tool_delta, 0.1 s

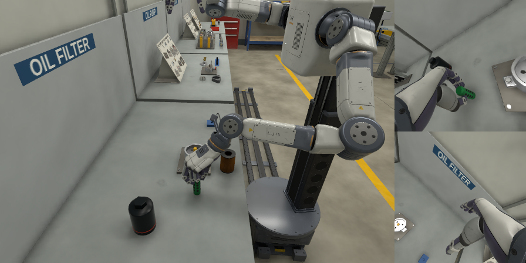R -41 84 938, 0 100 0, -100 0 -9, 96, tips 15 -12 123, 21 106 124, 4 106 125, -13 107 122, -28 104 102. L -4 550 572, 0 100 0, 96 0 29, 21, tips 15 -30 123, 23 -66 125, 6 -65 124, -10 -40 65, -21 -39 59. Base. Camera 618, 0 54 84, 100 1 0

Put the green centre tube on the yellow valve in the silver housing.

R500500500 L500500500500500500483t501490498i499505499m500504499r500500497l500500498 B500500500
